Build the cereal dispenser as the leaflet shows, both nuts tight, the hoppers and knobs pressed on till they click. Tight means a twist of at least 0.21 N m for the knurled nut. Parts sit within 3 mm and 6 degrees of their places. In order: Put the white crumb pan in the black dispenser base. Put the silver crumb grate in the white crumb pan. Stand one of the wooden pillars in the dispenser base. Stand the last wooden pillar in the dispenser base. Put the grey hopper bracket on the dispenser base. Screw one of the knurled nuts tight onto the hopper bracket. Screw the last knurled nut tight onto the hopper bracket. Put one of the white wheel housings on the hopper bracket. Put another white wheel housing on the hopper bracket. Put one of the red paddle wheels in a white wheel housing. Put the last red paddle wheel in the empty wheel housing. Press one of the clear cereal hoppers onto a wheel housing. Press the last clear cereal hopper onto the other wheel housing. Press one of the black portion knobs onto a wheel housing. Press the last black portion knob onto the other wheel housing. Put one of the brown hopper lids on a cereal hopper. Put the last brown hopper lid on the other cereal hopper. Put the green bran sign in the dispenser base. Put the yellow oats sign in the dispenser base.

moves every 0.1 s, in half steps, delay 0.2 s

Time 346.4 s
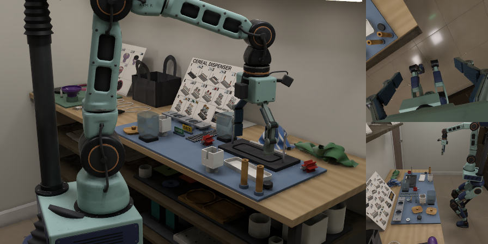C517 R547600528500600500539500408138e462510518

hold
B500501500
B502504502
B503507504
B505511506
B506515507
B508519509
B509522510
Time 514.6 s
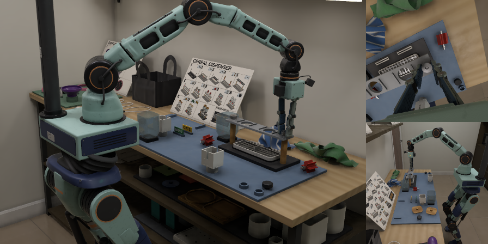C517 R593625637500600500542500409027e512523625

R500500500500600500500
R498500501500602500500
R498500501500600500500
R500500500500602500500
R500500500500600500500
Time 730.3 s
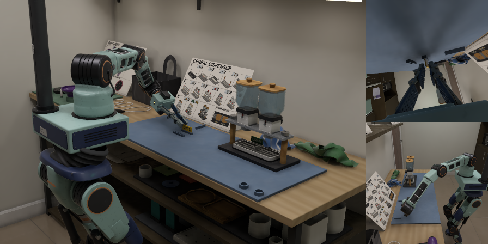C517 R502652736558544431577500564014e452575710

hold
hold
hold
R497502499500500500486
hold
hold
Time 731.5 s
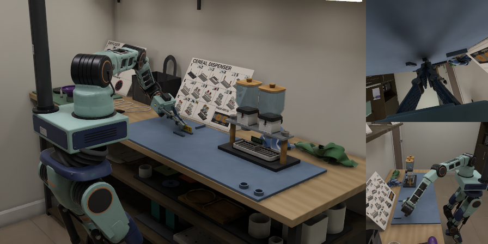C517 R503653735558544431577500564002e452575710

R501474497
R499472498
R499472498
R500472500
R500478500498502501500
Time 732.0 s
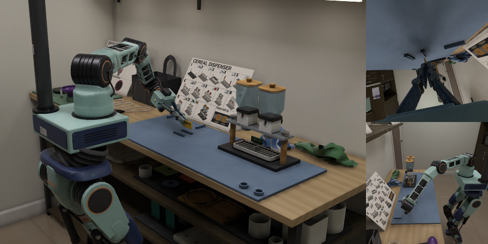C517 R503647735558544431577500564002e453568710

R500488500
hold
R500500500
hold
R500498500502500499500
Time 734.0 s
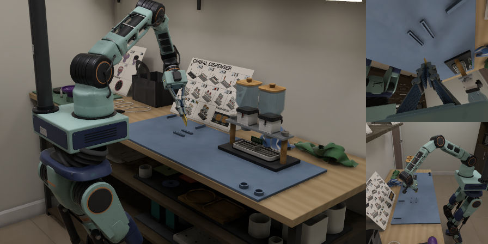C517 R503633718521578440596496529002e472529690

R503496466517528495500
R505496470518528497500
R505496470516528498500
R504496468516528498500
R502496469517528495500
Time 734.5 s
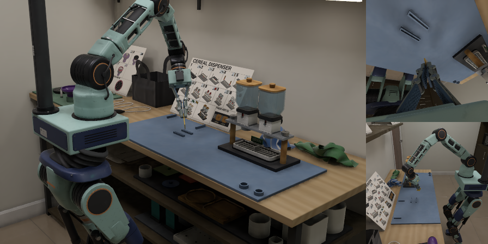C517 R504633709510586450599490502002e476518678

R504496468517528495500
R506494467518528497500
R506496467518528497500
R504498468517528495500
R502498469517528495500
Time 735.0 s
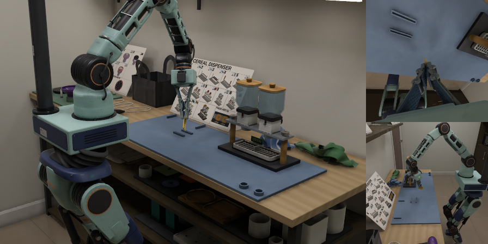C517 R505632701502593464596488474002e476509666

R504498468518528497500
R506496467518528497500
R505496470516528496500
R504496468516528496500
R503498466518526497500
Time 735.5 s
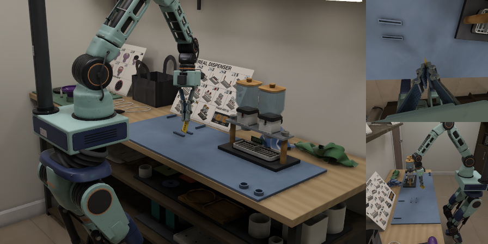C517 R506631692498598481585491448002e473500654

R504498468518526497500
R504498472514524496500
R502498480509518496500
R501498487507512497500
hold
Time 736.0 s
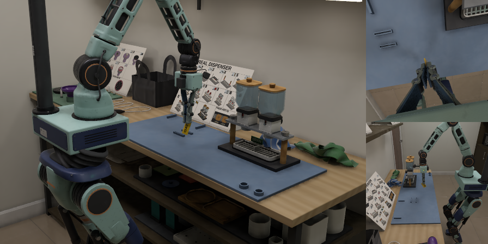C517 R507631683499600496569498428002e469494644

R499500498
hold
hold
hold
B500498500
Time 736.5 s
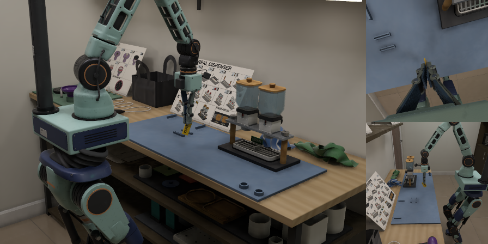C517 R508630682500600500565500424002e468493641

B500495500
B500492500
B500489500
B500486500
B500483500
B500480500
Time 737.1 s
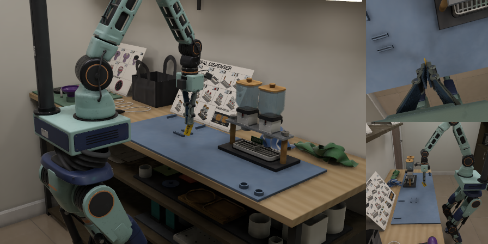C517 R510630679500600500565500424002e470493639

B500477500
B500475500
B500473500
B500470499
B500468499
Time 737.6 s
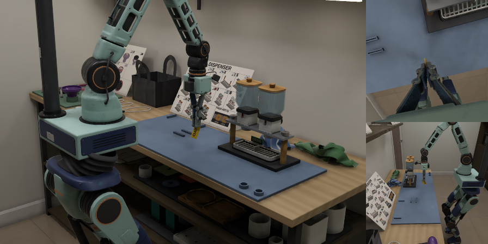C517 R517630671500600500565500424002e477493631

B500466500
B500465500
B500463500
B500462500
B500461500
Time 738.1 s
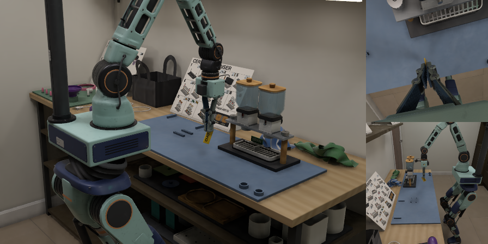C517 R528630657500600500565500424002e488493617

B500460500
B500461500
B500461499
B500461499
B500461500
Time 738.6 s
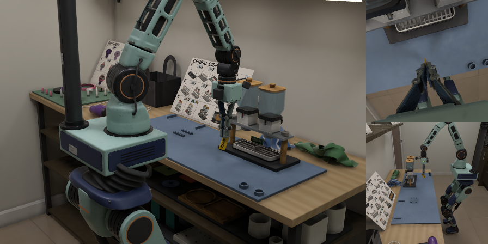C517 R542630641500600500565500424002e502493601

B500461500
B500462500
B500464500
B500466500
B500468500
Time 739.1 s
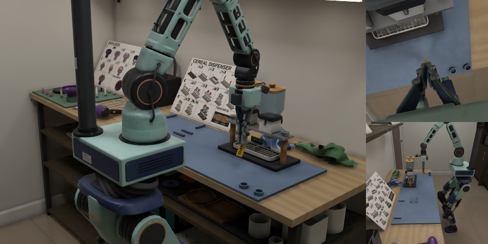C517 R556630625500600500565500424002e516493585

B500469500
B500472500
B500474499
B500477499
B500479500
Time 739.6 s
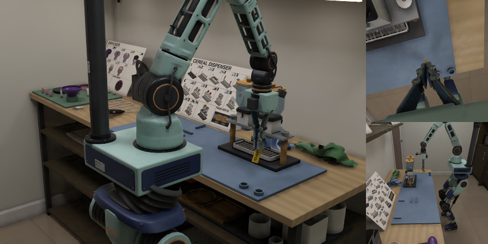C517 R567630612500600500565500424002e527493572

B500482500
B500485500
B500488500
B500491500
B500494500
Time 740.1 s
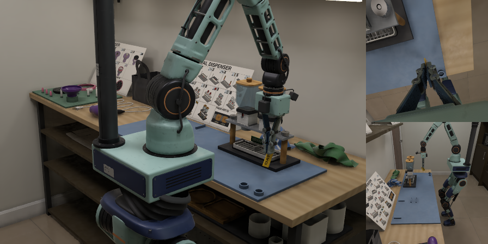C517 R574630604500600500565500424002e534493564

hold
hold
hold
R505500502500506504500
R510502504499512509500
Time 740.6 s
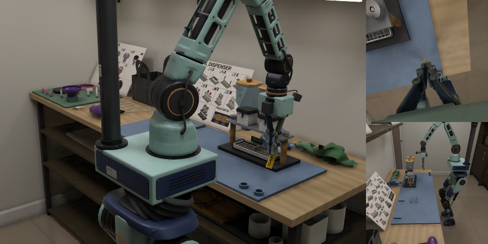C517 R575630602500600500565500424002e536493562

R517504504498520512500
R520504507499526513500
R523504508501528517500
R523504508499530518500
R523504508499530518500
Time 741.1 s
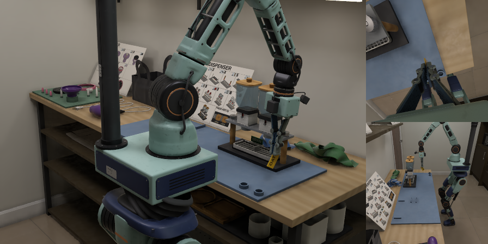C517 R579631603492600499553504415002e541496562

R524506510499530518500
R525506509499530518500
R525504509499530518500
R524504510499530518500
R524504510501530517500
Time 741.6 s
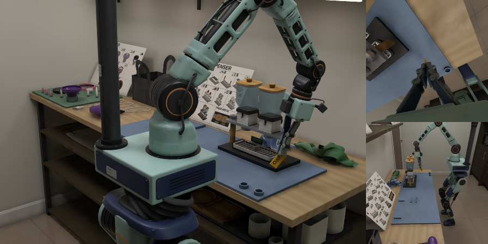C517 R585632605475597502526509404002e552504564

R525504509501530517500
R525504507499530518500
R524506510499530518500
R524506510499530518500
R525506509498530516500
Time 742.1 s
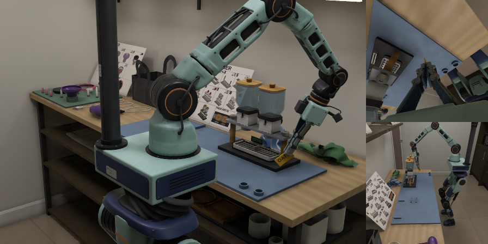C517 R592633608461591511496510401002e562514564

R525506509498528516500
R524504510501528517500
R524504512501530517500
R525506513501530519500
R527508517504528520500
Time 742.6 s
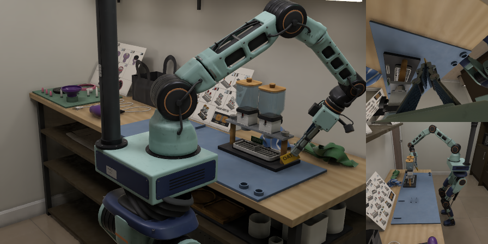C517 R598634611450584521469505405002e570524563

R529508518508526518500
R531508522511522517500
R535508527513522516500
R536510530513522516500
R536510530516520517500
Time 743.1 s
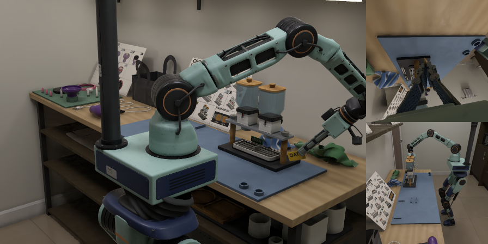C517 R606636615444573538446502416002e577537560

R536510529516520517500
R534510529516520517500
R531510533515520515500
R520510537512518512500
R507510543511514511500
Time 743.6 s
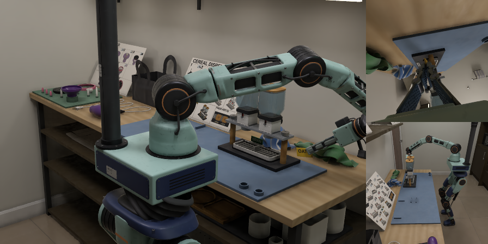C517 R615638623441557557431501428002e584556558

R492510549508510508500
R478510552504506505500
R463512557
R455514558
R457514553
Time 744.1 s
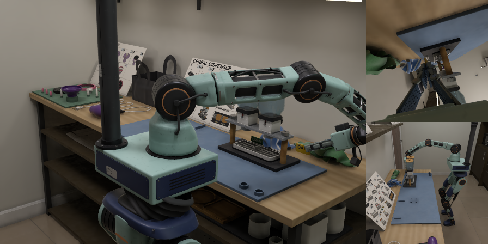C517 R616641636443547568423500436002e585565559

R465512545
R470508536
R474508532
R478506526
R481506523
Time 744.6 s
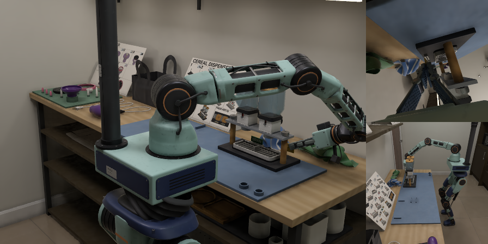C517 R605645649444547568423500436002e583561565

R486502514
hold
hold
hold
hold
